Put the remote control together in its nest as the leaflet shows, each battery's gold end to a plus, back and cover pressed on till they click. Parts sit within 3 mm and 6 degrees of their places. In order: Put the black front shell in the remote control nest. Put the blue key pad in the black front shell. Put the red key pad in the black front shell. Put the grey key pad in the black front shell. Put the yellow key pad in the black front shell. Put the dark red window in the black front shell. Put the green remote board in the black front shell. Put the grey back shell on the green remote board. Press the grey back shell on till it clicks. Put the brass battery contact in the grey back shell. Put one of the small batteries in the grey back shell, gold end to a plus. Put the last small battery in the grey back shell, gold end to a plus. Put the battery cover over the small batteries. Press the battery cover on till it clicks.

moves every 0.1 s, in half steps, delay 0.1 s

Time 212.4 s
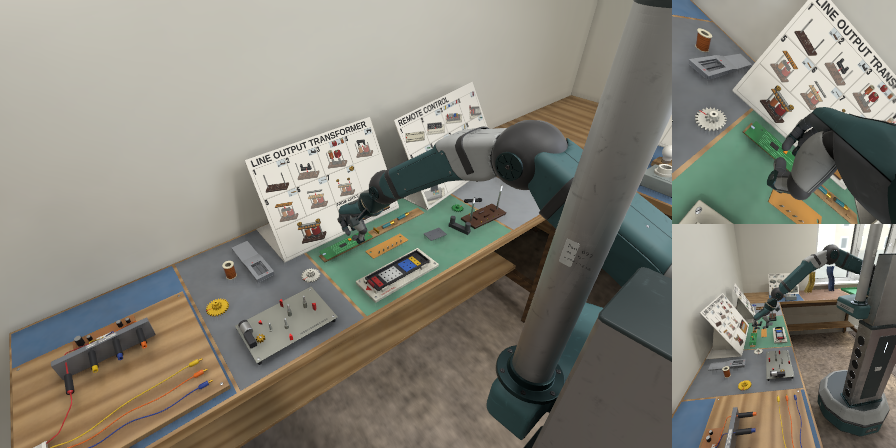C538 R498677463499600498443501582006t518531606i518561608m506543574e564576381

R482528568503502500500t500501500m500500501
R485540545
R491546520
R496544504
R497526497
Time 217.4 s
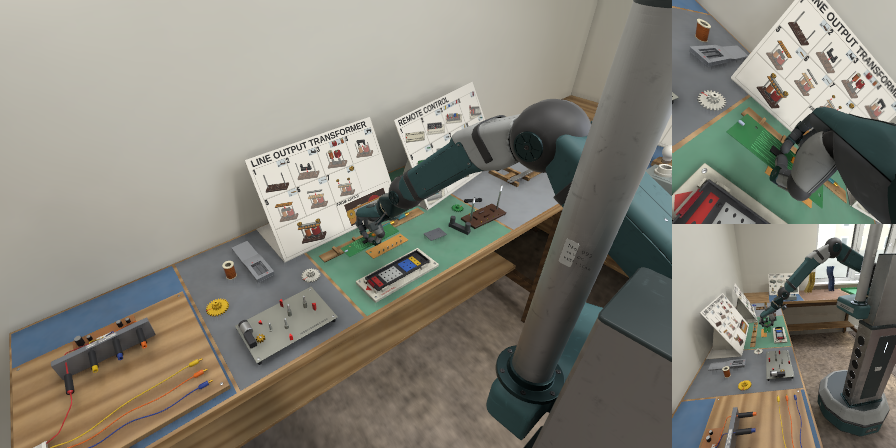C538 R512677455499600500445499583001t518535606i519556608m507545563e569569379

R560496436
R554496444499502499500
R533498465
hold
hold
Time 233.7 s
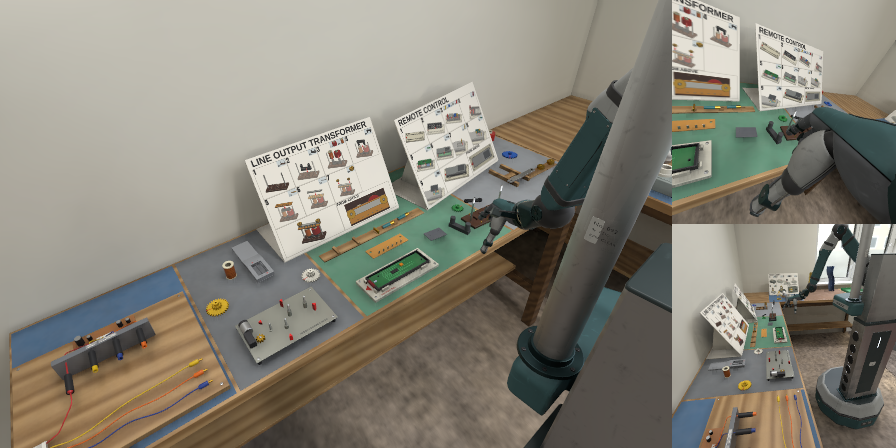C538 R582670452463591517520490598072t515488623i515606624m507544574e608546380

B500500466
B500500453
R503498500 B500500442
B500500432
B500500426
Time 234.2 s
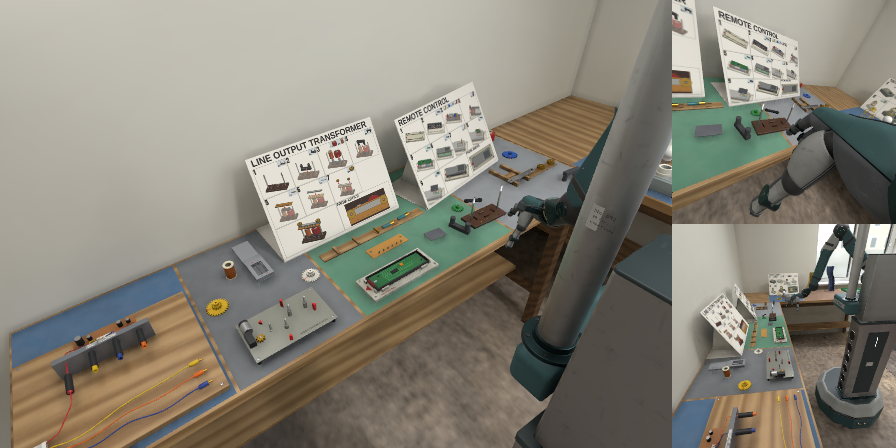C538 R603670455466591522535490593072t515488623i515606624m507544574e616546380

B500500422
B500500420
R501500499 B500500421
B500500425
B500500432
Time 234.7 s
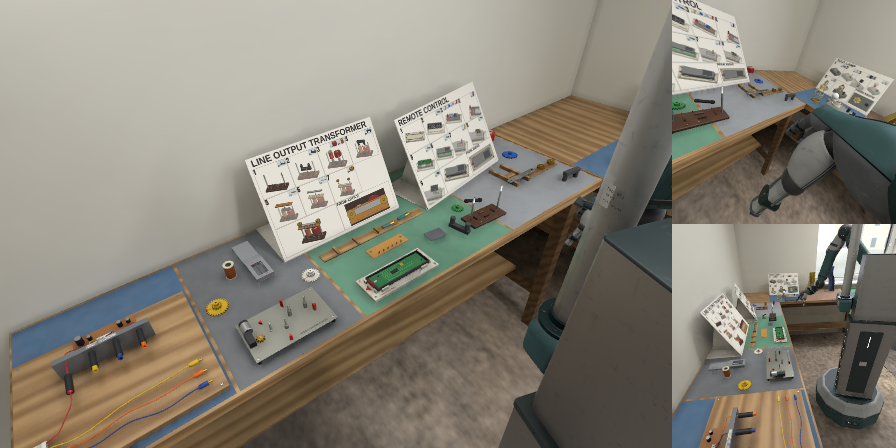C538 R645670450474591531561490578072t515488623i515606624m507544574e636546374

B500500439
R500500500 B500500450
B500500463
R499500501 B500500477
R497500500 B500500490
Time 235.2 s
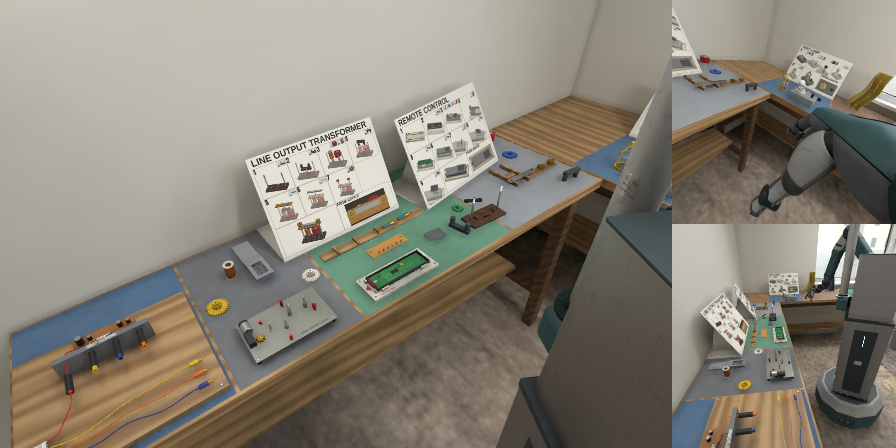C538 R666670443480591535573490568072t515488623i515606624m507544574e644546370

R497500500 B498500499
B493500503
B487500505
B482500506
B477500508
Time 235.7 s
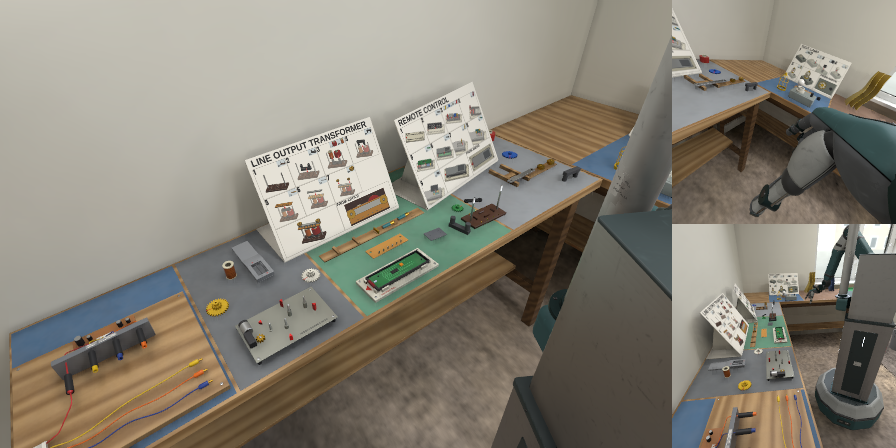C538 R661670443479591535573490568072t515488623i515606624m507544574e640546369

B472500510
B467500512
B462500513
B457499514
B453499516
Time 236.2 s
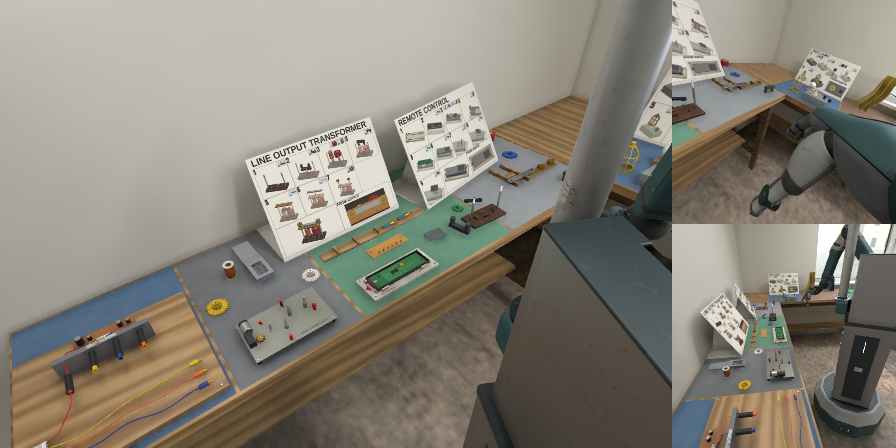C538 R641670443478591534570490570072t515488623i515606624m507544574e626546369

B449499517
B445499517
B441499519
B437499520
R497500500500500500500 B434499521
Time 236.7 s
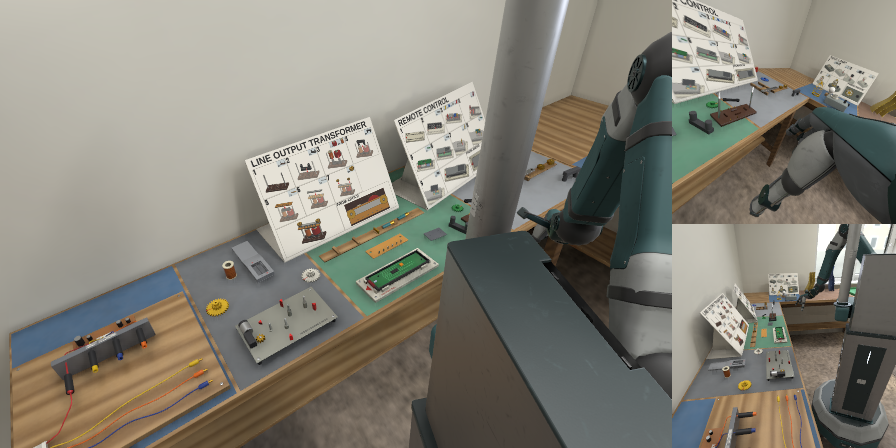C538 R605670443476591533566490575072t515488623i515606624m507544574e595546368

B432499522
B429498524
B427498525
B425498524
B424498523
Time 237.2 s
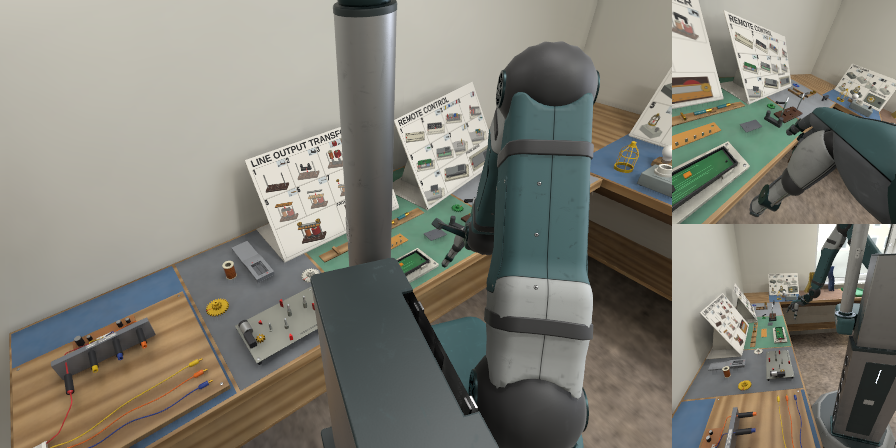C538 R558670438473591531559490580072t515488623i515606624m507544574e555546363

B422498524
B422498524
B422498525
B421498526
R500498500 B421498525
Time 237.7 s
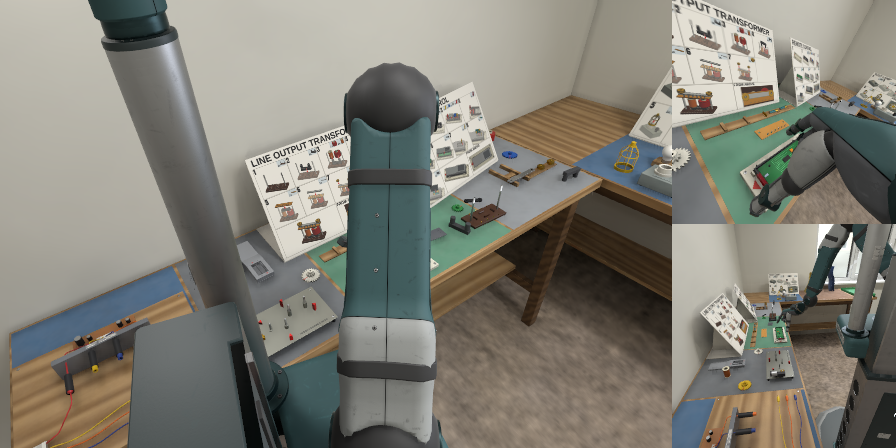C538 R507670429470591528551490585072t515488623i515606624m507544574e512546354

B422498525
B423498524
B425498524
B427498523
B429498523
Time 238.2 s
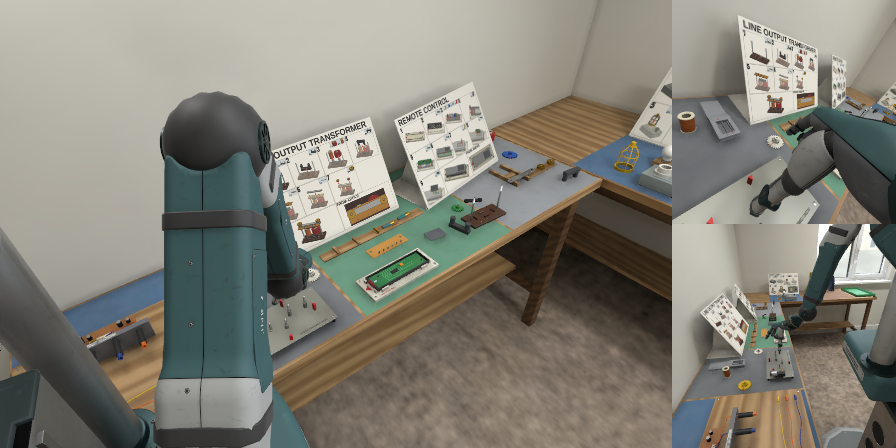C538 R457670415468591525543490590072t515488623i515606624m507544574e469546340

B431499521
B434499521
B437499521
B440499521
B444499518
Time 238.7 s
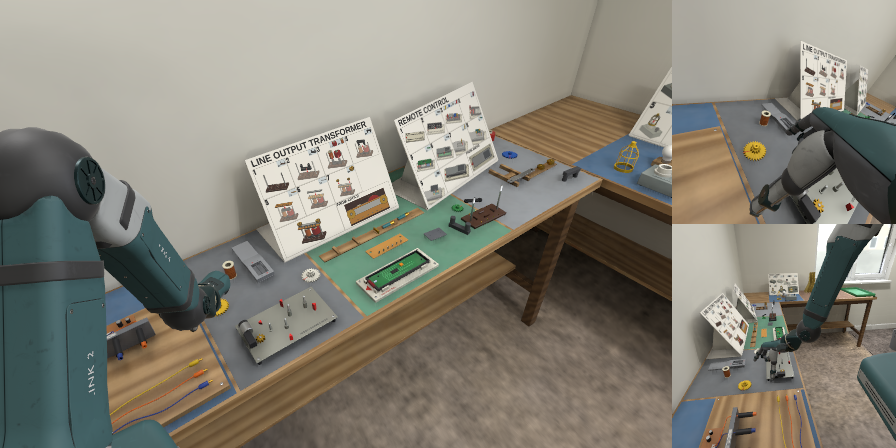C538 R416670399466591523536490593072t515488623i515606624m507544574e432546325

R503500500 B448499517
B452499515
B456499514
B461499512
B466499510
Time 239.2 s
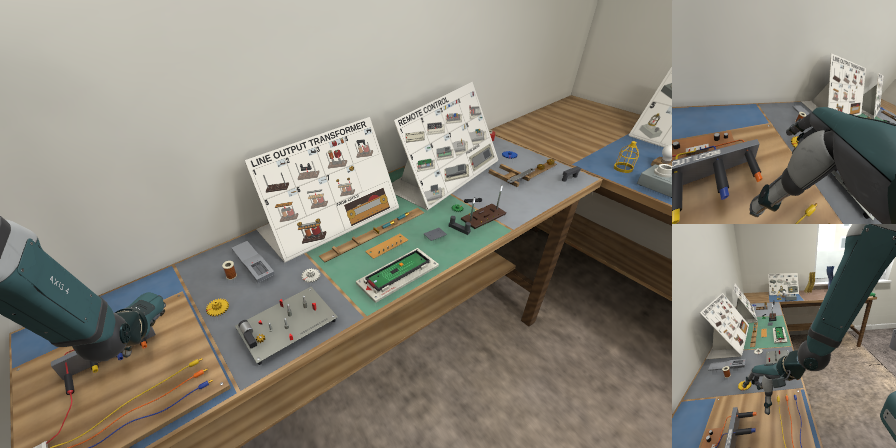C538 R386670386465591521531490595072t515488623i515606624m507544574e406546312

B471500508
B476500507
B481500506
B486500506
B492500504
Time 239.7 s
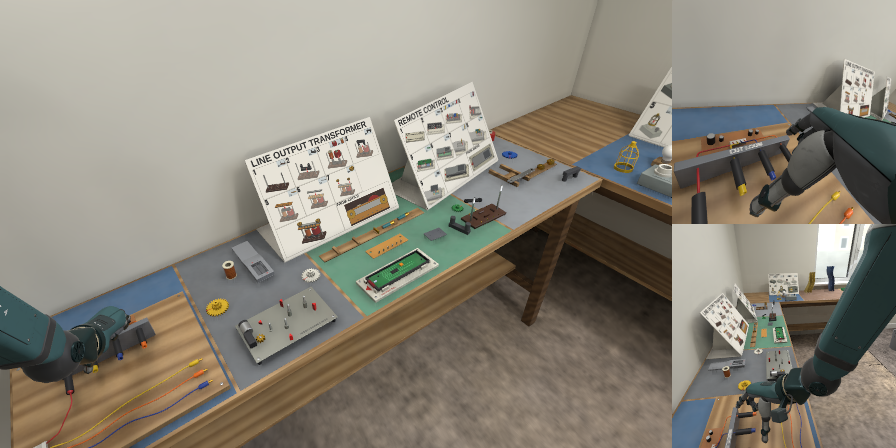C538 R372670378465591520528490595072t515488623i515606624m507544574e392546305

hold
hold
hold
hold
R511502526501506504500t500512502i500494502 B500500500
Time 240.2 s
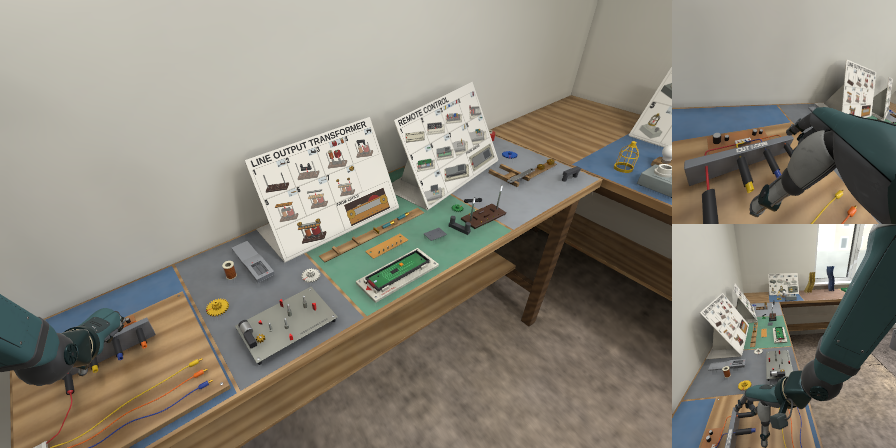C538 R370670377464591520528490596072t515488623i515606624m507544574e390546303

R526506555503514509500t500517502i500489502
R537510578504518510500t500515501i500489501
R541510585503520511500t500511500i500489500
R548510590504522513500t500503499i500490499
R554510593507522513500t500503500i500499500
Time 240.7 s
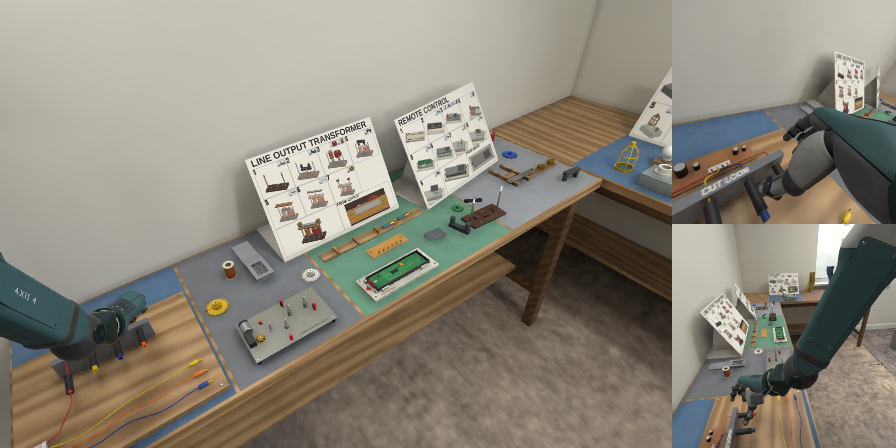C538 R377672394460588526541491591045t516507625i516590626m507544574e393551310

R558512594507522513500t500508500i500495500m500500499
R562510593507522513500t500503500i500497500m500500501
R567510589507522513500t500505500i500492500m500500499
R567510586507522513500t499497500i499500500m500500501
R568508581507520513500
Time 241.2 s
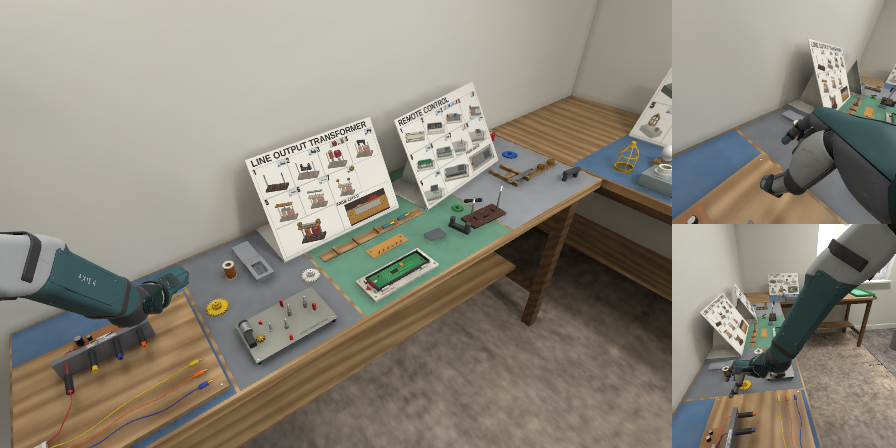C538 R392674418457581539559493581036t516512625i515582626m507544574e399563320

R570508577507520513500i500502500
R573508574508520511500t500499500
R577510573508520511500
R583510573508520511500
R584510569507520510500
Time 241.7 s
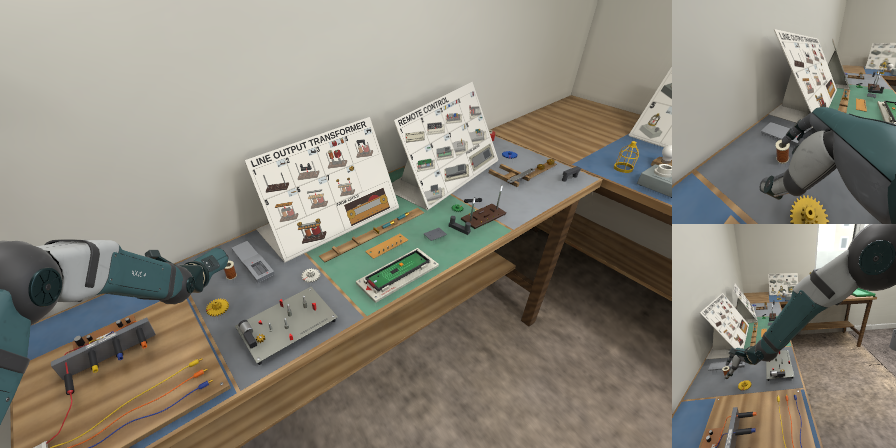C538 R409677439456574551573496569040t515509625i515584626m507544574e406578327

R583512562507518510500
R576516558507516510500
R564524549506514509500
R550530537506510506500
R531536523504506504500
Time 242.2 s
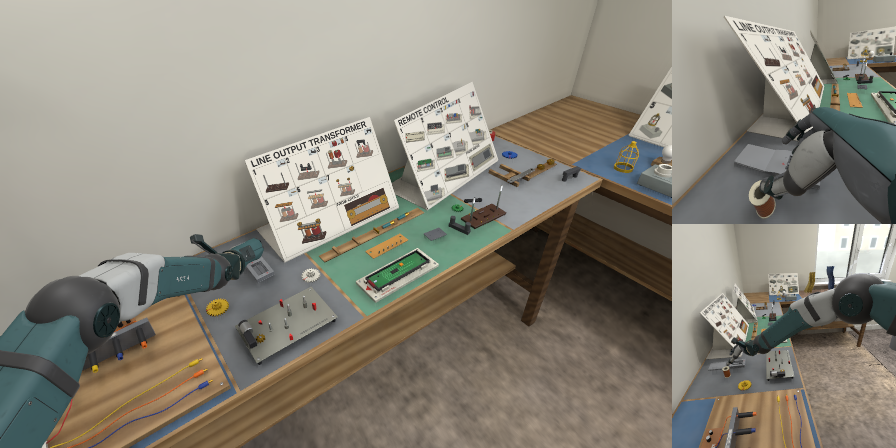C538 R427681454458568560582500558040t515509625i515584626m507544574e413596332

R513538513
R503526506
R503510503
hold
R501500499
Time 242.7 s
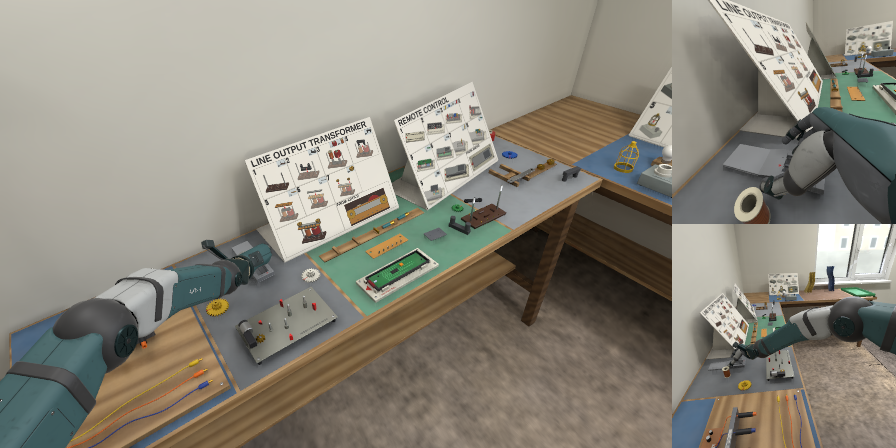C538 R429687457458566562583500556040t515509625i515584626m507544574e415608333

hold
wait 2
R507506507499500499500
R510512513497498497500
R508518511497498497500
R504518507
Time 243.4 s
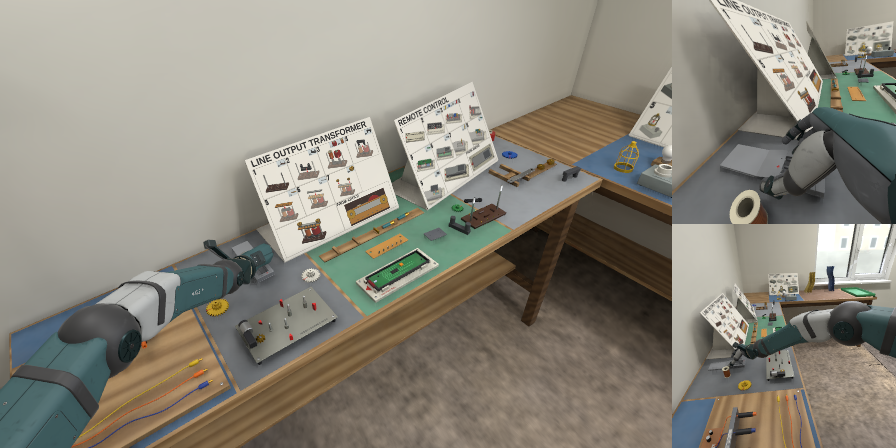C538 R430689458458568561582499557040t515509625i515584626m507544574e415613333

R501518504
R501518501
R500516500
R499512499
hold
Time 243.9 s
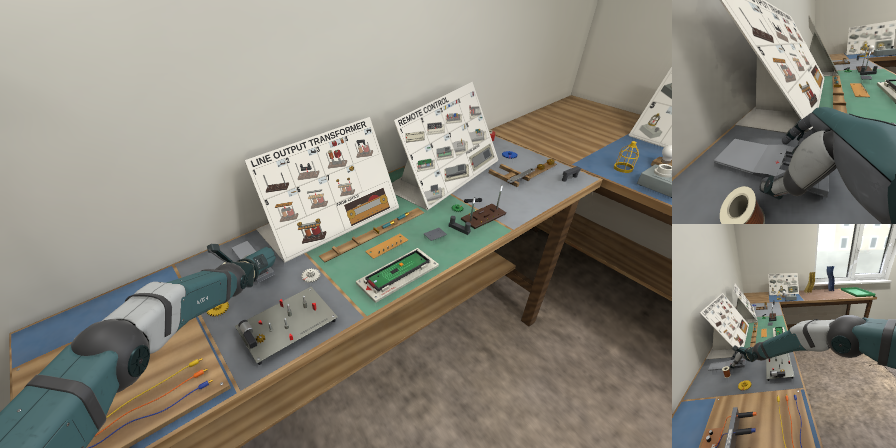C538 R431693459459568560582499557040t515509625i515584626m507544574e415619333

hold
R501500499
hold
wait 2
R500500503
R501500504
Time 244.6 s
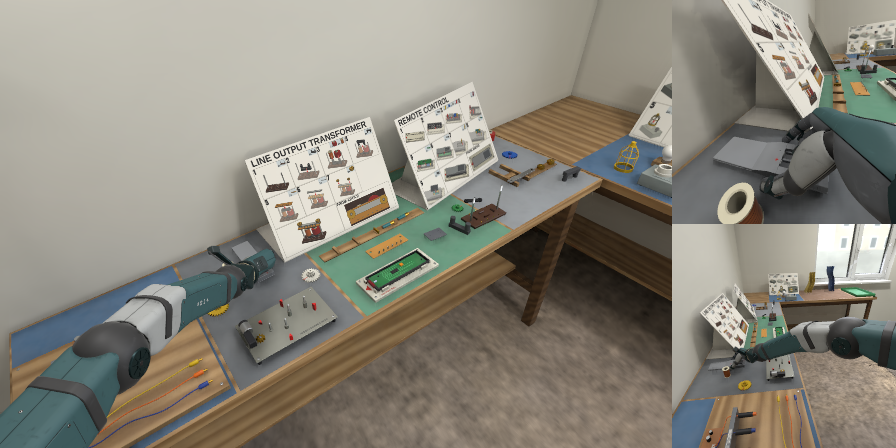C538 R431694459459568561582499557040t515509625i515584626m507544574e415619333

hold
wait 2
Rt500504500i500496500
hold
R500500500t500504500i500495500
Rt500503500i500495500
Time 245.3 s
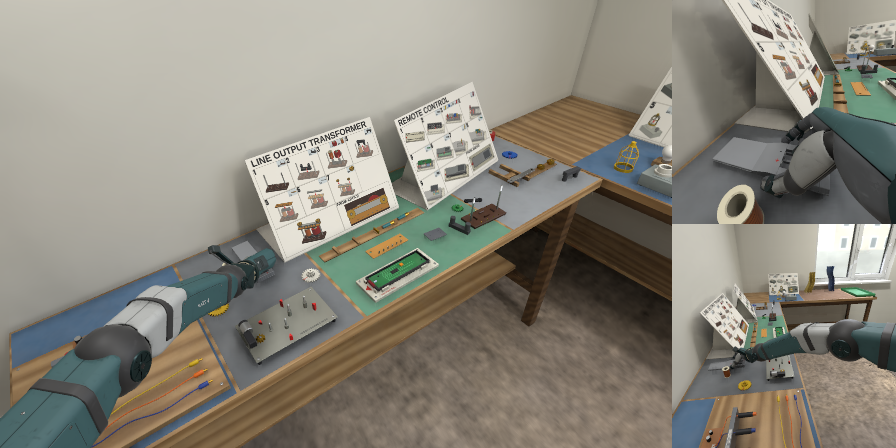C538 R431694460459568561582499557036t515512625i515581626m507544574e415621332

Rt500503500i500495500
Rt500499500i500499500
Rt500503500i500497500m500500499
Rt501508499i501493499m500500497
Rt501511499i501490499
Rm500500497
Rt501512498i501488498m500500497
R500496500m500500497
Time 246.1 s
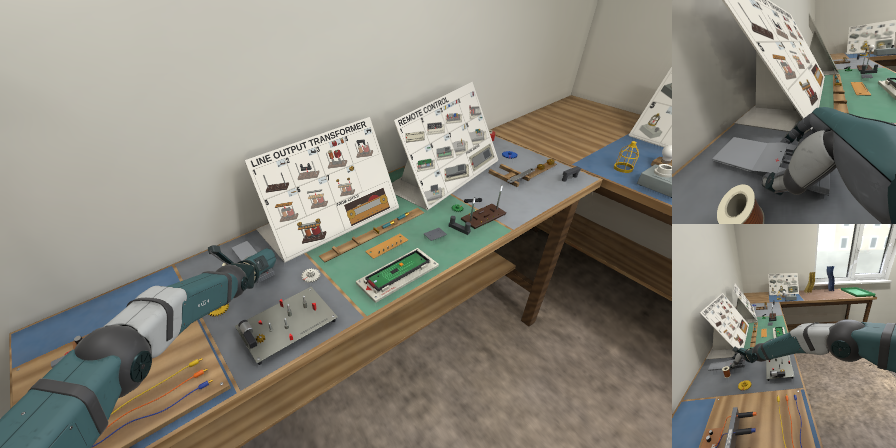C538 R431694460459568561582499557031t515514624i515577626m507544571e415621332

R500488500m500500497
R501480501
R500476500t501511499m500500497
R500474500499500501500
R499470501m500500497
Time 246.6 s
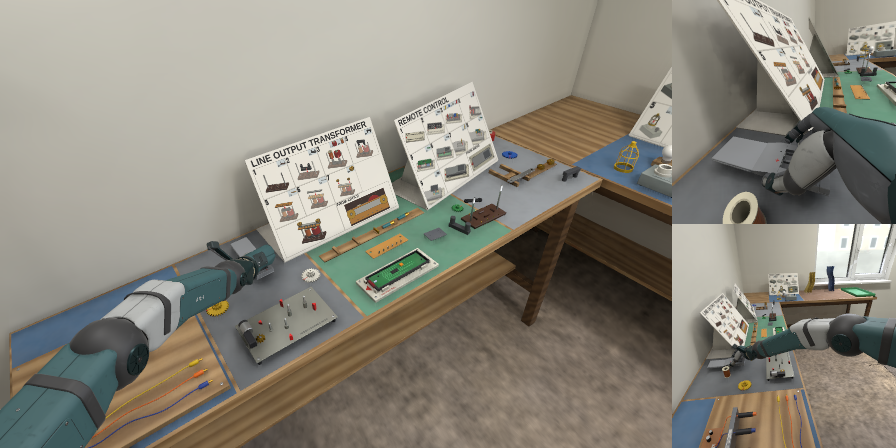C538 R431690460458568561582500557031t515514624i515576625m507544566e415616333

R499476499
R499486499
Rm500501498
hold
hold
hold
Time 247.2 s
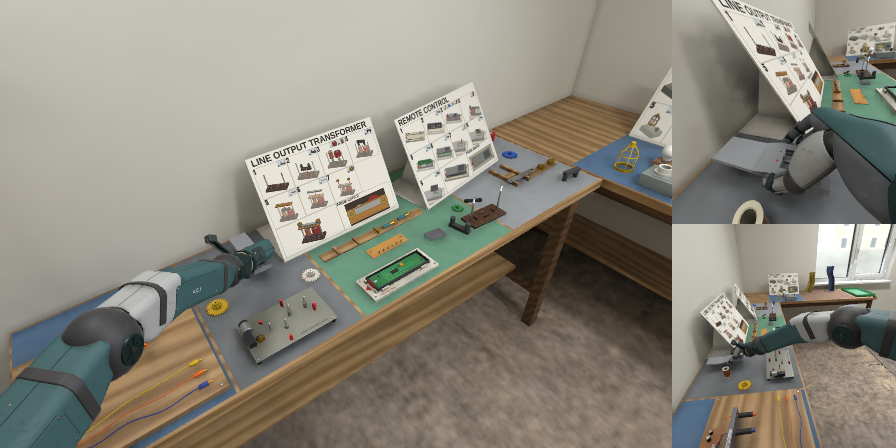C538 R431686460458568560582500557032t515514624i515576625m507545563e415612333

R501478501
R500456500
R493436490
R483430477500498500500
R469434460499496499500
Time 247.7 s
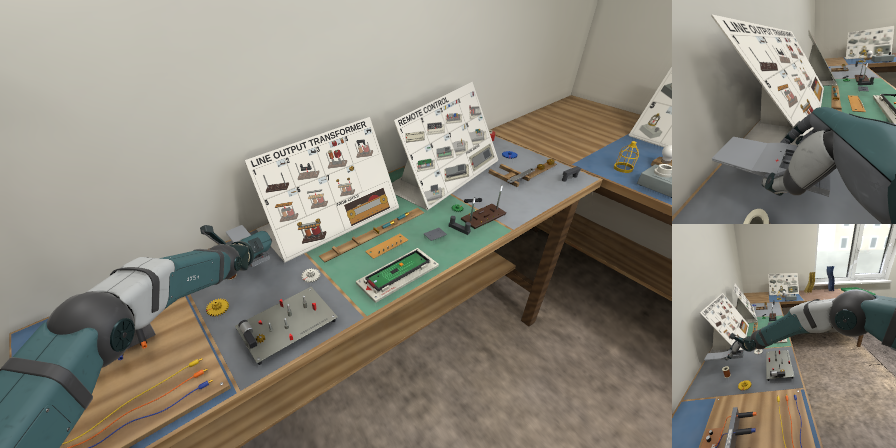C538 R430677459458568561582500557032t515514624i515576625m507545562e415604333

R457448444499494499500
R450460431499494499500
R449466427499494501500
R444470426499494501500
R437474430497492500500
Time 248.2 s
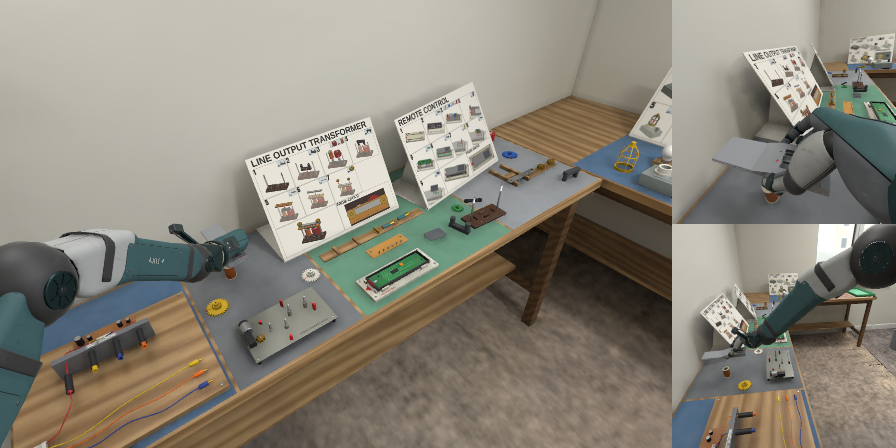C538 R419665443456568559580499560031t515514624i515576625m507545562e411578327

R430482434499490499500
R424490440499488499500
R420498444497488500500
R417500447499488501500
R419500445499488501500
